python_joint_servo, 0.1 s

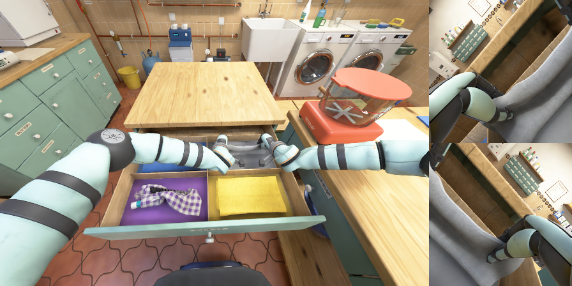R joints 86 68 -103 105 9 -53 130, 627 -242 734, 40 4 -92, 91 8 40, 5, tips 12 27 107, 18 45 106, 4 45 108. L joints 98 18 -102 79 41 -79 134, 630 -69 733, 40 -3 -92, -91 8 -40, 5, tips 13 -27 106, 18 -44 106, 3 -45 107. Torso joints 140. Base. Head -3 34. Camera 221 -6 1242, 64 -4 -77, -5 -100 1
right.servo_j([1.503, 1.184, -1.802, 1.830, 0.158, -0.927, 2.267])
right.gripper.move(0.005)
right.move_thumb(0.012, 0.027, 0.107)
right.move_index(0.018, 0.045, 0.106)
right.move_middle(0.004, 0.045, 0.108)
left.servo_j([1.708, 0.310, -1.785, 1.370, 0.720, -1.371, 2.347])
left.gripper.move(0.005)
left.move_thumb(0.013, -0.027, 0.106)
left.move_index(0.018, -0.044, 0.106)
left.move_middle(0.003, -0.045, 0.107)
torso.move(0.140)
base.move(0.000, 0.000, 0.000)
head.move(-0.052, 0.600)

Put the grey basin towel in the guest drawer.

right.servo_j([1.473, 1.180, -1.810, 1.850, 0.144, -0.956, 2.287])
right.gripper.move(0.000)
right.move_thumb(0.014, 0.052, 0.100)
right.move_index(0.017, 0.034, 0.102)
right.move_middle(0.004, 0.035, 0.104)
left.servo_j([1.675, 0.302, -1.789, 1.391, 0.707, -1.405, 2.376])
left.gripper.move(0.000)
left.move_thumb(0.014, -0.045, 0.101)
left.move_index(0.017, -0.034, 0.102)
left.move_middle(0.004, -0.037, 0.103)
head.move(-0.052, 0.602)
